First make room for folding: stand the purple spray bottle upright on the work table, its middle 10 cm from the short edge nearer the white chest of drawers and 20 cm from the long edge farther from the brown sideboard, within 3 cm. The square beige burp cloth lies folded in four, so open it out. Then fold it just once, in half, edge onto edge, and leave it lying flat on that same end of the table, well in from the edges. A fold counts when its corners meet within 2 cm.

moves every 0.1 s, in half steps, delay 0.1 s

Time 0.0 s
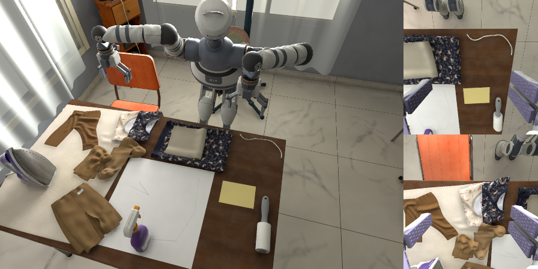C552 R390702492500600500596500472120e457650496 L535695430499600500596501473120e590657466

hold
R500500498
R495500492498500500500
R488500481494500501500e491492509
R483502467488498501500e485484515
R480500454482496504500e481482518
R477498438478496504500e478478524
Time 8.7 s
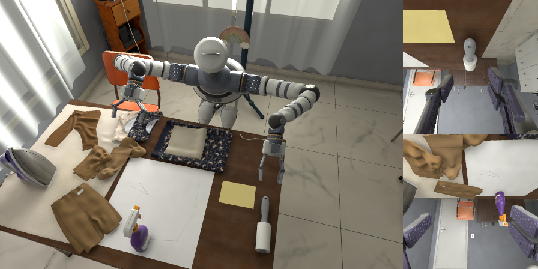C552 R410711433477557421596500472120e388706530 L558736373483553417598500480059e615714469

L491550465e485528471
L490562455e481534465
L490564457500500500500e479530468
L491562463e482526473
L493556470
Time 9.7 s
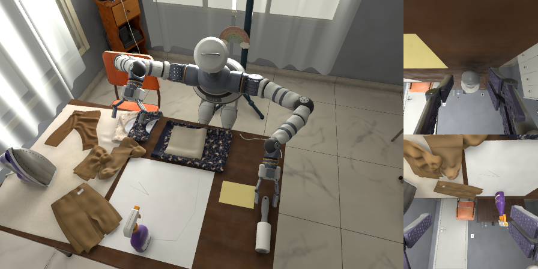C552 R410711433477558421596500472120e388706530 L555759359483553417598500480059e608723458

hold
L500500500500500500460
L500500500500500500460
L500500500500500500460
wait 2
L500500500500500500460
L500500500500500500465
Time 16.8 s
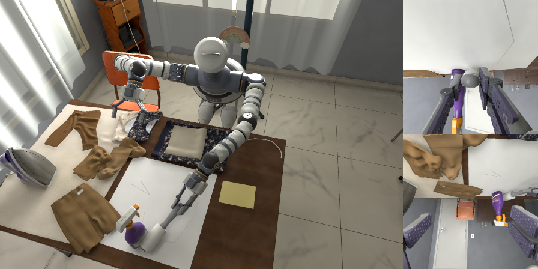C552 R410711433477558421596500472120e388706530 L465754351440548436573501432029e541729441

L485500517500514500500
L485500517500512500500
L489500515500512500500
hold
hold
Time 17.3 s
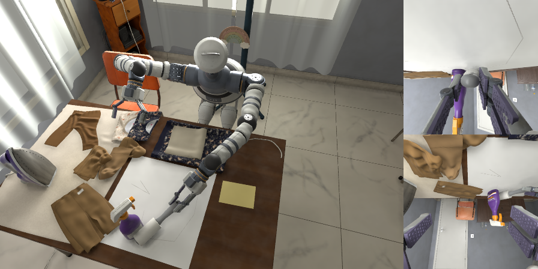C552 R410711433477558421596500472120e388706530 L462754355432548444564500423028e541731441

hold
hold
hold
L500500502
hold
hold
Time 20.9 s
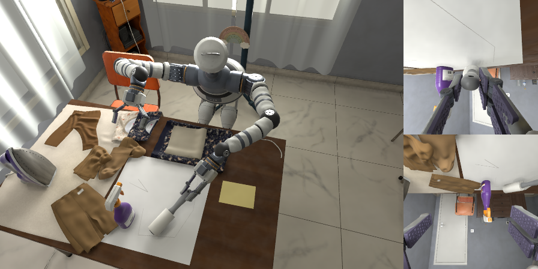C552 R412711424476551418596500472119e389707524 L476750364436544437570500428029e566723440

R515498439484500505460e510514457 L588496476500476502500e553500510
R515496439482500506467 L591496480500476500500e553500510
R517496438482500506500 L591498480500478500500e549504510
R517498438484500503500 L589500480500478500500
R515498437484498503500 L591500482500476500500
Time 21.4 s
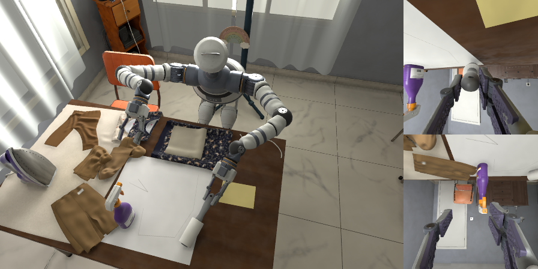C552 R416710407474539412596500471060e393710511 L500749358451543424584500446028e580724442

R513498439482498506500 L589500488502478498500
R509500439482500506500 L590502494502482498500
R507502437484500505500 L592506500504484498500
R505502437486500505500 L593508504504486498500
R501502438486502503500 L591508504504486498500
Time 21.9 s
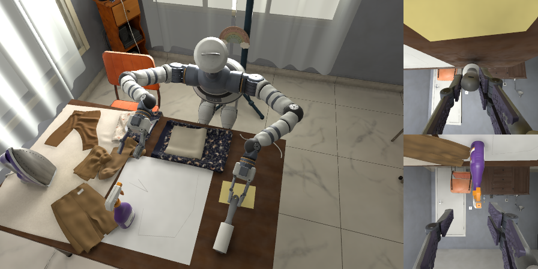C552 R418710390473526407596500472060e399712501 L525749357465544417592500461028e594724448

R501502440486502503500 L591508504504484498500
R501504444486500505500 L591510504506484497500
R500502450488500505500 L587512505506484497500
R500502458490500503500 L571522506508488497500
R501500464490500503500 L557534507512490497500e521516514
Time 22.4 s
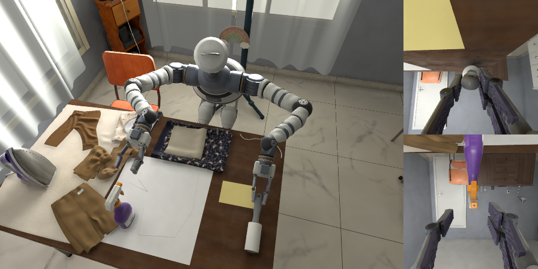C552 R418711375471515406596500470060e407715491 L548751358477546414596500474028e607725456

R502502472492500503500 L535538507512492497500e511516507
R500500478 L516532505510496497500e502506502
R499500488 L506518501
R502500496498500500500 L502506500
hold
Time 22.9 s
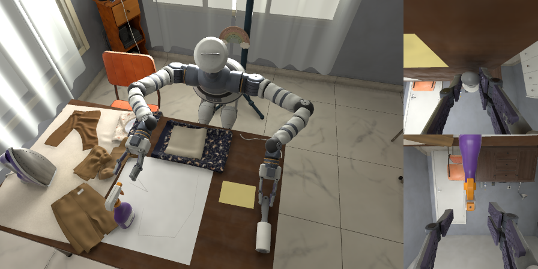C552 R419711369471511405595500470060e411716486 L555758359481552417597500477029e610728458

R500500500
L500500500502498500531
R497500494
R495502486 L500500500500500500500
R495502484
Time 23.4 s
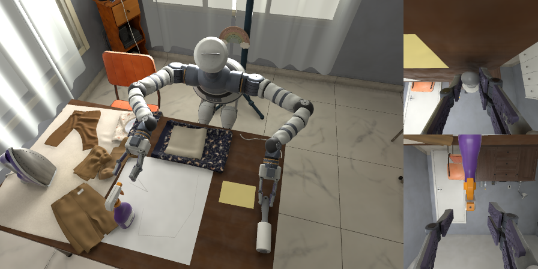C552 R418712368471510405595500470060e412717486 L555758359482553417598500478028e609727458

R495502484
R495502486500502502500
R495502484 L500496504
R495502484 L506474522
R493502487 L513450539
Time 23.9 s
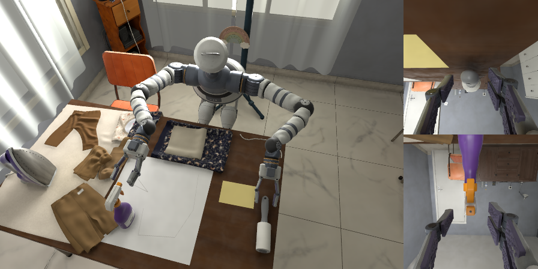C552 R417712364470511405595501469060e416717483 L555758360481553417598500478060e610727458

R495500486498502500500 L530438546502498500500
R495500484 L546436542504494500500
R497502484 L561438535506490499500
R495502486 L571442530506486497500
R497502484 L578446525506484497500
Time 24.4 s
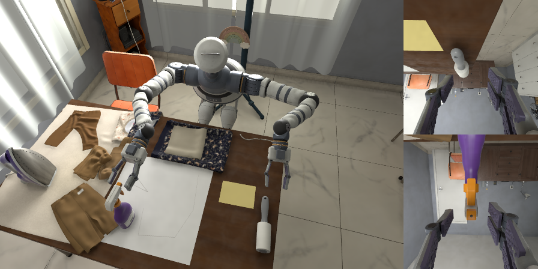C552 R415713360469510406595500469060e420718480 L566741371486555417599500483060e617725467

R495500484 L582450523506484499500
R496500482 L586454523508484499500e514504519
R495500484 L588458523508482499500e511508515
R495500484 L590466520508480499500e509506513
R497500484 L592468520508478499500e507502511
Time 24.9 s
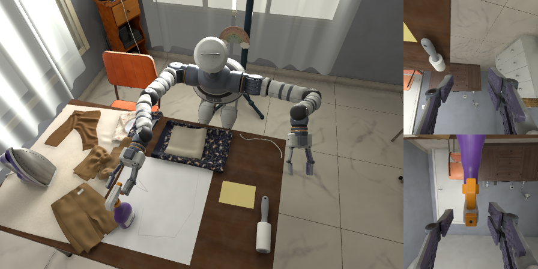C552 R414713355469510405595501469060e427719476 L589729378498559419600500498060e622725474

R498500482 L588472519508480499500
R497500484 L580474515506482499500
R497500492500500500500 L565480514506484499500
L551484512504488500500
L529490506502492500500
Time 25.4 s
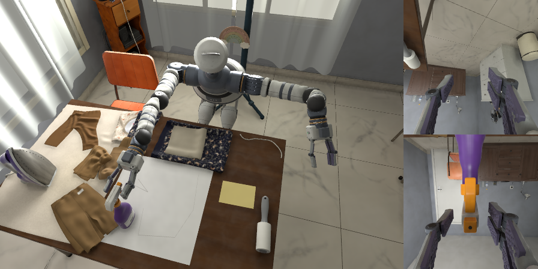C552 R413713352469510405595500469060e439720472 L609722383510564424599500513060e623725477

R500500500
L500500500
hold
R500500500500500500460
R500500500500500500460
R500500500500500500460 L500500500
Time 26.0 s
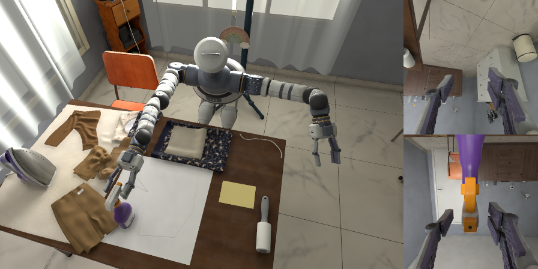C552 R413713352469510405595500469060e440720472 L612721383512564425599500516060e623725477

hold
hold
R500500500500500500460
R500500500500500500476
hold
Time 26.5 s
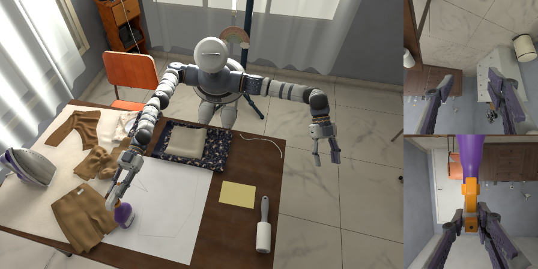C552 R413713352469510405595500469024e440720472 L612721383512565425599500516060e623725477

hold
hold
hold
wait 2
R502488504
R505476510
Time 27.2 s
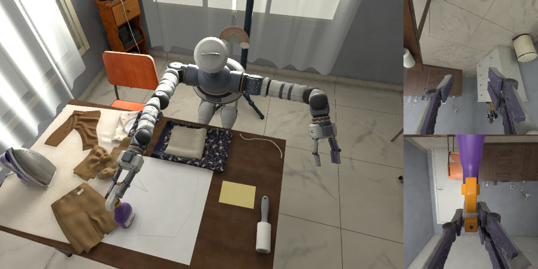C552 R413713352469510406595500469024e440720472 L612721383512565425599500516060e623725477

R507466515
R510464519
R514466519
R516466519
R516470519
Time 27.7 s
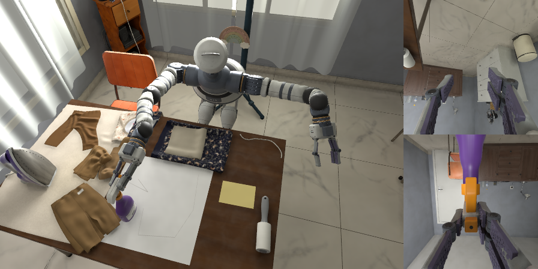C552 R416706357469511406595500469024e430715476 L612721383512564425599500516060e623725477

R514472519
R509482511
hold
R502494500
hold
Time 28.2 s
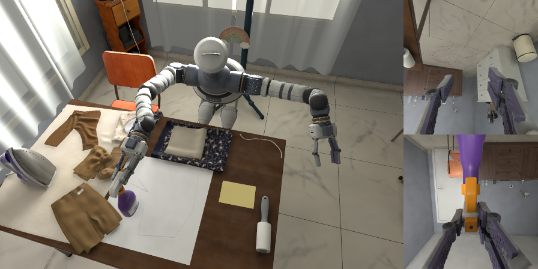C552 R418702359469511406595500469024e426712479 L612721383512565425599500516060e623725477

R506494501
R533494505498494500500
R563494509498488500500
R583492511498486500500e494500504
R593492512498484500500
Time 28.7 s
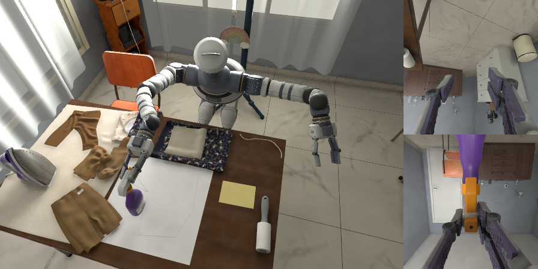C552 R427701361474511404597500474024e425711480 L612721383512565425599500516060e623725477

R595492512496484500500
R595492512496482500500
R597492512498482502500
R596490514498482502500
R596492514498482500500
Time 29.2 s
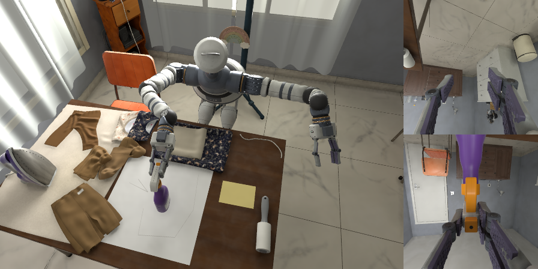C552 R453700364489510401599501489024e427709479 L612721383512565425599500516060e623724477

R594494516498484500500e521500492
R594494518498484500500
R594496522498482500500
R595496526498482500500
R593496530498484500500
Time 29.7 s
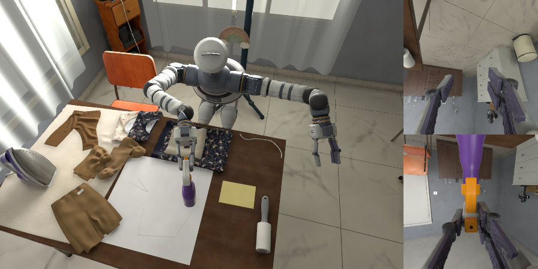C552 R479699369505510401600501505024e433708478 L612721383512565425599500516060e623725477

R591496530498484500500
R593498530500484500500
R591498528500484500500e531502491
R591498528498484500500
R591498530498484500500
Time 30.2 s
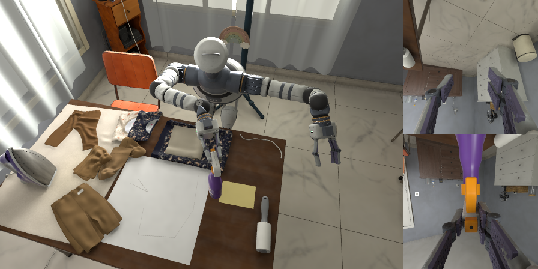C552 R504699377519510402598501520024e441706476 L612721383512565425599500516060e623724477

R593498532498484500500
R587500535498484500500
R586502541498484500500
R584502547498484500500
R583502551498484500500
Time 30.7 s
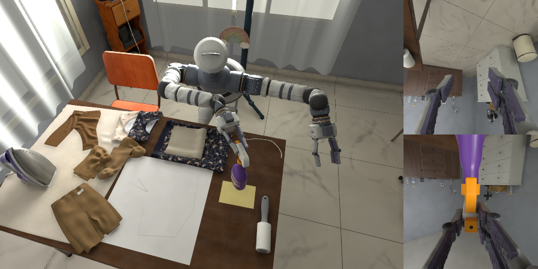C552 R528700387534510406594501534024e451705476 L612721383512565425599500516060e623724477

R581506555500486500500
R577506554500486500500e532506497
R575510552498486500500e528510498
R568518548498486500500
R552530540498490500500
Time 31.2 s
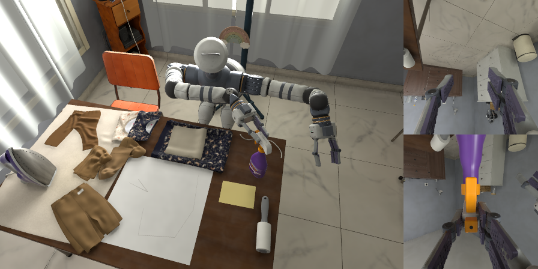C552 R549702401545510411589501546024e459705476 L612721383512565425599500516060e623724477

R532538527
R517538515
R511530509
R504516506
hold
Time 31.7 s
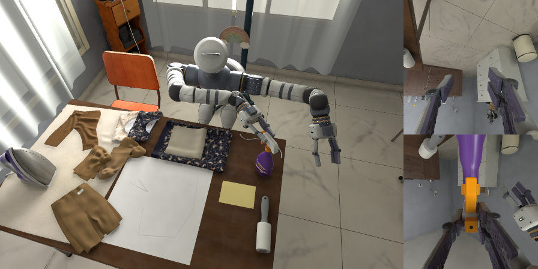C552 R556712407548509413587501549024e463709474 L612721383512565425599500516060e623724477

hold
hold
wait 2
R500502500
R500506500
R500508502
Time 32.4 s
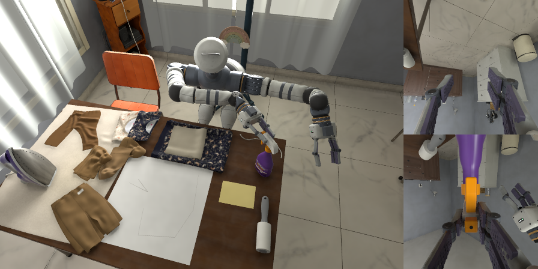C552 R556712407548510413587501549024e463710474 L612721383512565425599500516060e623724477

R500506502
R500498500
hold
hold
hold
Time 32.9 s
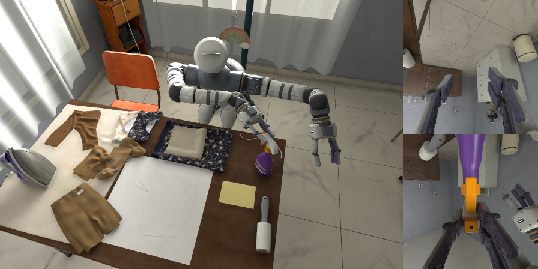C552 R556713407548509413587501549024e463710474 L612721383512565425599500516060e623724477

hold
hold
R500500500500500500536
hold
hold
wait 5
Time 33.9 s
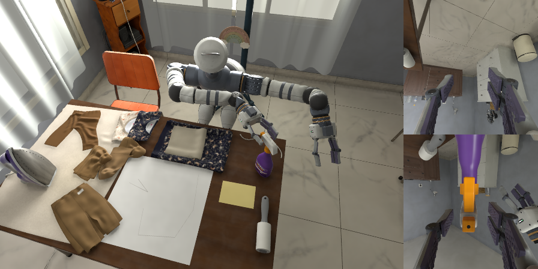C552 R556713407548509413587501549060e463710474 L612721383512564425599500516060e623724477

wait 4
R498500502
R490498519
R479496538
R458494552502500500500
R441498557506500501500
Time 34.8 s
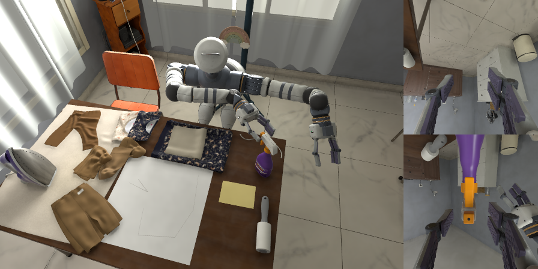C552 R553712413548509413587501549060e459709474 L612721383512564425599500516060e623724477

R422506531515500507500
R409516496525498514500
R401522474529498516500
R397522469529498516500
R399522472529502514500e434494524
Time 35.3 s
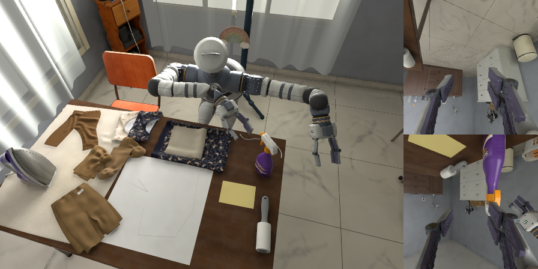C552 R530716415548529417587500550060e439704478 L612721383512564425599500516060e624724477

R402520480529506510500
R409520492529514506500
R416518501528524502500
R418516507528528500500
R416518507526530500500e475494518
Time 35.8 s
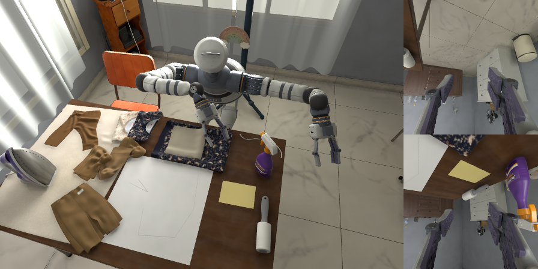C552 R505721412537551422592493539060e424702484 L612721383512564425599500516060e624724477

R416518507526530500500e477496516
R418516509526528500500e479496516
R421516511526528500500e481496516
R417518511526530500500
R413516517524530498500
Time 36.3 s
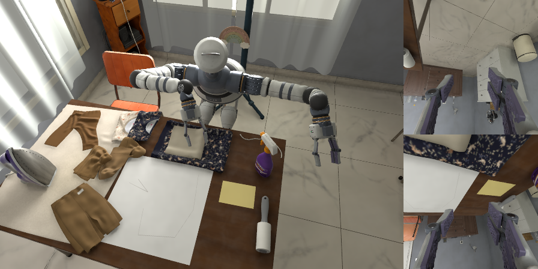C552 R483725415518568429598486512060e417701489 L612721383512564425599500516060e624725477

R408516526522530496500
R403516534520530494500e459506532
R399518541520532494500e453514536
R399518541518532494500
R401518543517532492500
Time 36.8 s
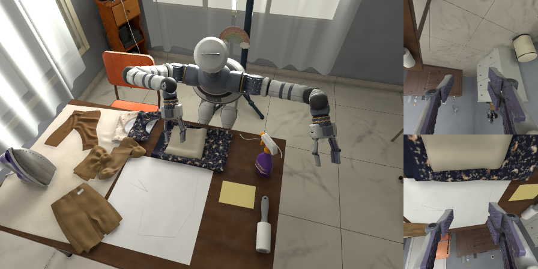C552 R458730423505580440597481482060e406702498 L612721383512565425599500516060e624724477

R401516543517532492500
R397518543519532492500e464514543
R397518543519532492500e465520541
R401518543518532494500e469520539
R411514540516528495500
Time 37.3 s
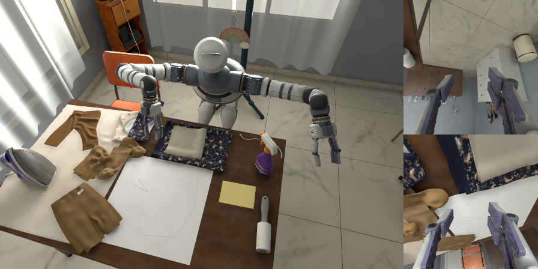C552 R431734434496588453586478453060e395706511 L612721383512565425599500516060e624724477

R421512535514526495500
R432512530512522497500
R446510523510518497500
R469506513508510499500
R488502505
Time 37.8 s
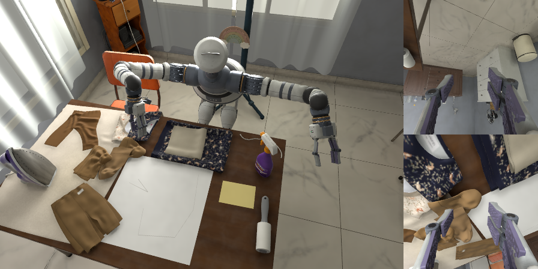C552 R413738442493593463574480436060e390709519 L612721383512564425599500516060e624724477

hold
hold
R500498500
R500492500e503486506 L500492500
R500480500498500500500e507460513 L500480502e500478504
R500466502e510438519 L500466502e503460508
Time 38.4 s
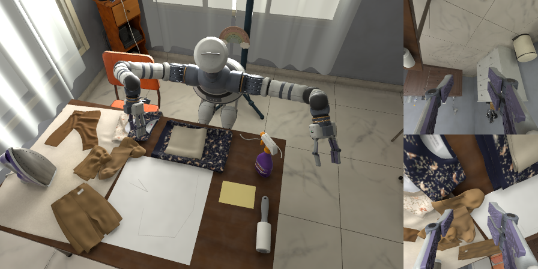C552 R412737442492593464574482435060e390708520 L612721383512565425599500516060e623724477

R500454502e514424519 L502454502498500500500e501448508
R500446500e517420517 L502446500e499444506
R500440500e519424514 L500440500e496442504
R500448500e513438511 L498450502e498448504
R500456502e509446509 L500456502e501452506
